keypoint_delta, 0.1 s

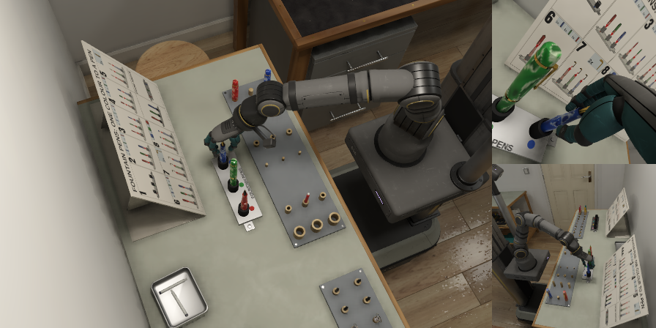R -17 1193 609, 0 100 0, -99 0 -13, 22, tips 12 22 105, 17 56 105, 3 59 105. Base. Camera 2148, 3 90 43, 100 -3 0

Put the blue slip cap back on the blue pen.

R500500500495500500504500501t500500500i500500500m500498500 B500500500
